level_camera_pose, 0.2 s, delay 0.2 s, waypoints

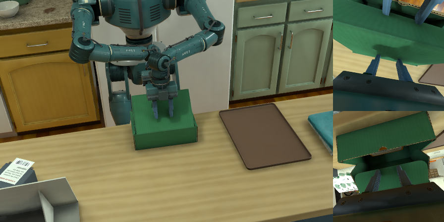R -68 948 1388, 15 49 -86, 99 0 17, 45. L -52 947 1281, 3 99 -15, 99 0 17, 45. Base. Camera 1938, -3 59 81, 100 4 0
R483737597515549414599500517045 L487737570503599485599500517045 B500500500

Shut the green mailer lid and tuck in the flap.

R483741596515547413599500517045 L487739572503599486599500517045
